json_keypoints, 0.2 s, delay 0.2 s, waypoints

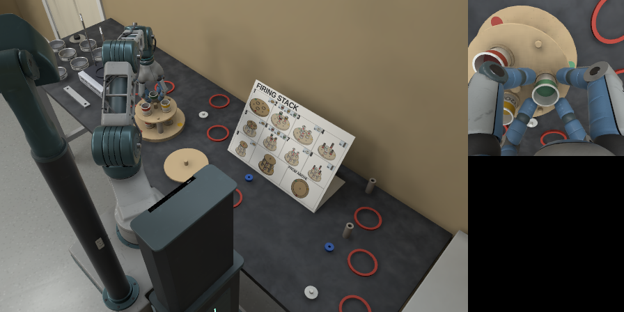R 562 -417 881, -1 -1 -100, 25 -97 1, 45, tips 0 -32 157, 32 0 158, 0 32 157, -32 0 157. Base. Camera -548 265 1907, 47 -48 -74, -72 -70 0
{"arm": {"points": [563.3, -415.6, 1001.4, 553.7, -385.8, 881.1, 569.8, -448.4, 881.7], "thumb": [0.0, -32.0, 157.3], "index": [32.4, 0.0, 157.7], "middle": [0.0, 31.6, 157.3], "ring": [-32.1, 0.0, 157.3]}, "base": [0.0, 0.0, 0.000]}

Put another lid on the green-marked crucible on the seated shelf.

{"arm": {"points": [567.7, -407.1, 1049.0, 558.2, -377.2, 928.8, 574.3, -440.1, 929.3], "thumb": [0.0, -32.0, 156.8], "index": [32.7, 0.0, 157.7], "middle": [0.0, 31.6, 157.0], "ring": [-32.4, 0.0, 157.2]}, "base": [0.3, 0.0, 0.000]}
